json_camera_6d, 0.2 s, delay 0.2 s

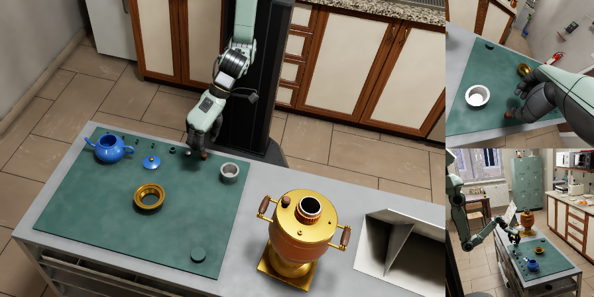R -52 -19 1276, -4 64 77, -71 53 -47, 32, tips 19 31 149, 31 81 150, 8 81 150, -13 48 79. Base. Camera 1093, 4 -64 -77
{"arm": {"position": [-0.052, -0.019, 1.276], "rotation": [0.708, 0.561, -0.430, -0.705, 0.529, -0.472], "gripper": 0.032, "thumb": [0.019, 0.031, 0.149], "index": [0.031, 0.081, 0.150], "middle": [0.008, 0.081, 0.150], "ring": [-0.013, 0.048, 0.079]}, "base": [0.000, 0.000, 0.000]}

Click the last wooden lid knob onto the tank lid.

{"arm": {"position": [-0.063, -0.005, 1.325], "rotation": [0.707, 0.564, -0.428, -0.706, 0.527, -0.472], "gripper": 0.032, "thumb": [0.019, 0.031, 0.149], "index": [0.031, 0.082, 0.151], "middle": [0.008, 0.082, 0.150], "ring": [-0.013, 0.049, 0.080]}, "base": [0.000, 0.000, 0.000]}
